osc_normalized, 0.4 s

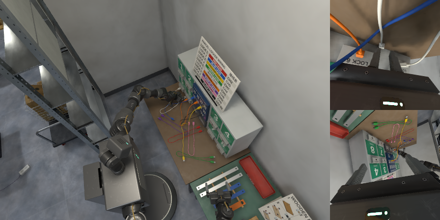R 541 -171 319, 18 80 -57, -98 22 0, 110. L 580 675 42, 59 30 -74, -45 89 1, 25. Base. Camera 308 -339 1643, 5 50 -86, 96 -26 -10

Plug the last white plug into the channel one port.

[0.000, 0.000, 0.000, 0.000, 0.000, 0.000, -1.00, 0.002, -0.001, -0.008, 0.000, 0.000, 0.000, 0.55, 0.000, 0.000, 0.000]
